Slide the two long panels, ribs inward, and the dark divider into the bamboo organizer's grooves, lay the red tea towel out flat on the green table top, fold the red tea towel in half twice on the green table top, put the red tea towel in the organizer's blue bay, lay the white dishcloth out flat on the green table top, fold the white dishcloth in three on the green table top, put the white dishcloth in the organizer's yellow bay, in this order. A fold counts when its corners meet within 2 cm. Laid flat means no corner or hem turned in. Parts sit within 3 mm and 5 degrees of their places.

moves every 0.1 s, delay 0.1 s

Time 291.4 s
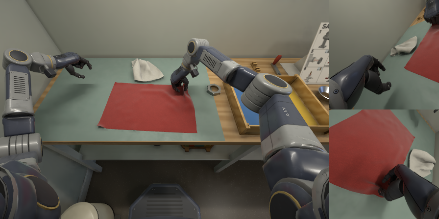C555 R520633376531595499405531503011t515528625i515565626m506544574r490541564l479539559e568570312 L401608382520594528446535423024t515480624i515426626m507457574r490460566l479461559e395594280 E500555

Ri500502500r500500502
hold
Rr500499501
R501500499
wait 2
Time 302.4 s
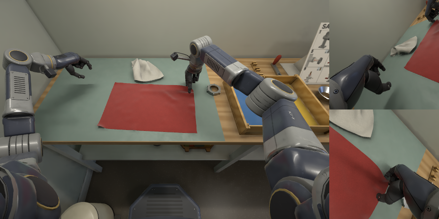C555 R530631376500588453500547588032t515515625i515579626m506544574r490540566l478539559e573573310 L401608382520594528446535423024t515480624i515426626m507457574r490460566l479461559e395594280 E500555

R506500497
R507500499
R507499500
R506498500
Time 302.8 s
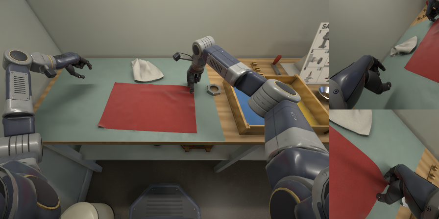C555 R532631376500588453500547588032t515515625i515579626m506544574r490540566l478539559e574573309 L401608382520594528446535423024t515480624i515426626m507457574r490460566l479461559e395594280 E500555

R506498500
R507498499
R507499499
R507499500
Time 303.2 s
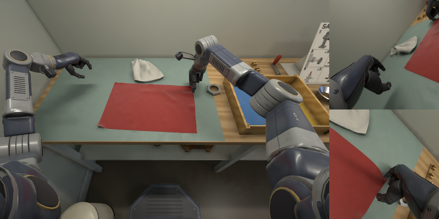C555 R535630376500588453500547588032t515515625i515579626m506544574r490540566l478539559e576573309 L401608382520594528446535423024t515480624i515426626m507457574r490460566l479461559e395594280 E500555

R507499500
R507499500
R507499500
R507499500
